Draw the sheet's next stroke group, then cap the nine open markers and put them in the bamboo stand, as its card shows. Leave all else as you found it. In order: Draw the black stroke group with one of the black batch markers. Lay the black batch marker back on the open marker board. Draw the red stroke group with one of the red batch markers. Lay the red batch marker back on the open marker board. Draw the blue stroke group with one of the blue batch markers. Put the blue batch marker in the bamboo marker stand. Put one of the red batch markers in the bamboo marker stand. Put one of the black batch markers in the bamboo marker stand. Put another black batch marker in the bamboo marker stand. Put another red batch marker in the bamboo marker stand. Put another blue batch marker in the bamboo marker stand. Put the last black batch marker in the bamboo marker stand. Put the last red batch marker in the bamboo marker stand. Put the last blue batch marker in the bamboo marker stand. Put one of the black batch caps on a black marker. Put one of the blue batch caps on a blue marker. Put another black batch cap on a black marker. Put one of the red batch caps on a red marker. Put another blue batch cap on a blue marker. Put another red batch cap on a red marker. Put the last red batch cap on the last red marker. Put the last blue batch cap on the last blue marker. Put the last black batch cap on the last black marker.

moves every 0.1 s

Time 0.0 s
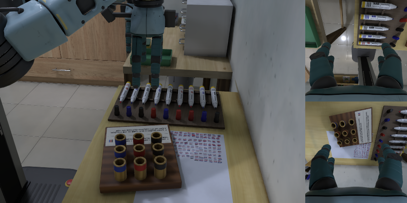C531 R496563388500600502508498600112t519434631i519566631m481566631r481434631e437540352 L486580479498600503491503400112t519566631i519434631m481434631r481566631e451556538

R499499500 L499499500
R499498500 L499498500
R499493500e501493501 L499493500e500493499
R499485501e501486501 L499485500e500486500
R498477501e501478501 L499477500e500478500
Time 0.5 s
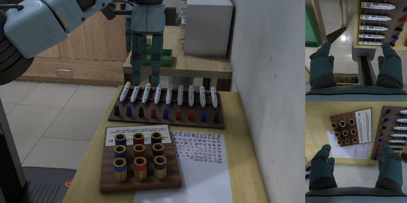C531 R496561388500600502508498600112t519434631i519566631m481566631r481434631e438538352 L486578479498600503491503400112t519566631i519434631m481434631r481566631e451554538

R498470500e501473502 L498471500e501473499
R499467500e502471503 L499468501e501471498
R499468500e502470503 L499468501e501471498
R499469501e501471502 L499468501e501471499
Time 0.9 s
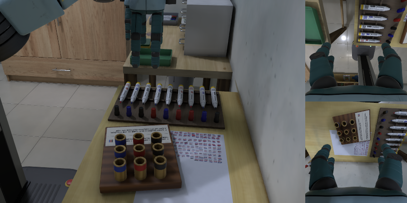C531 R496551388500600502508498600112t519434631i519566631m481566631r481434631e438528352 L486568479498600503491503400112t519566631i519434631m481434631r481566631e451545538

R499472501e501473501 L499472500e501473499
R499473500e501474501 L499473500e501474499
R499476500e501476501 L499476500e500476499
R498475500e501474501 L499474500e500474499
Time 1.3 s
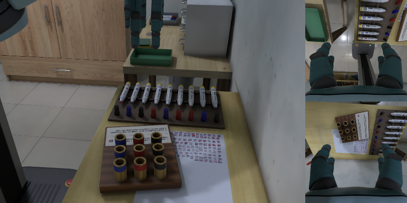C531 R496542388500600502508498600112t519434631i519566631m481566631r481434631e438519352 L486559479498600503491503400112t519566631i519434631m481434631r481566631e451536538

R498472500e501473501 L499472500e500472499
R498471500e501471501 L499471500e500471500
R499470500e501471501 L498471501e500471500
R499473501e501472501 L498474501e500473500
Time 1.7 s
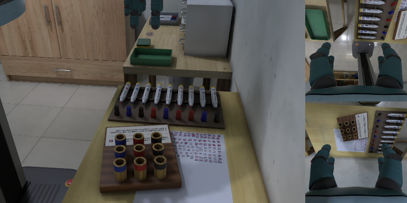C531 R496532388500600502508498600112t519434631i519566631m481566631r481434631e438510352 L486549479498600503491503400112t519566631i519434631m481434631r481566631e451526538

R499479501e500476500 L499479501e499476501
R499487501e500484500 L499487500e500484499
hold
hold
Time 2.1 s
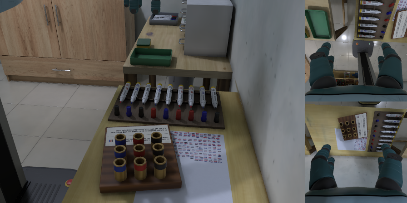C531 R496527388500600502508498600112t519434631i519566631m481566631r481434631e437503352 L486544479498600503491503400112t519566631i519434631m481434631r481566631e451520538

hold
hold
hold
B501500496
R498499500 B503498485
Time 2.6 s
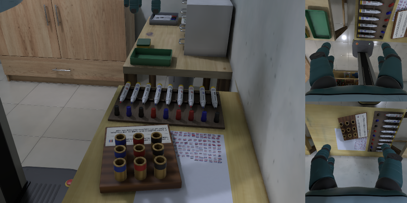C531 R496527387500600502508498600112t519434631i519566631m481566631r481434631e437503351 L486544479498600503491503400112t519566631i519434631m481434631r481566631e451520538

B506497470
B509495455
B512493443
B514492434
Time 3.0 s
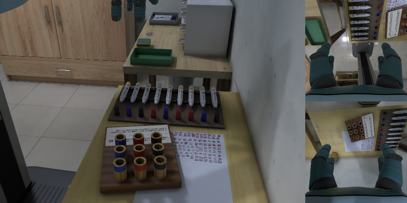C531 R491527370500600502520498598112t519434631i519566631m481566631r481434631e428503341 L492544462498600503479503402112t519566631i519434631m481434631r481566631e464520525

B515492428
B515491425
B514491427
B513492431
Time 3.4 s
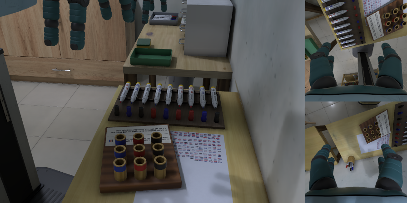C531 R477527342501600502541498591112t519434631i519566631m481566631r481434631e409503327 L497544431499600504459503409112t519566631i519434631m481434631r481566631e484520499

B512493439
L499499502 B511494450
B508496463
B504498478
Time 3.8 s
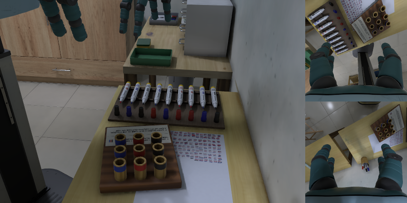C531 R463527323501600502554497584112t519434631i519566631m481566631r481434631e394503319 L497544408500600504445503416112t519566631i519434631m481434631r481566631e494520478

hold
hold
hold
hold
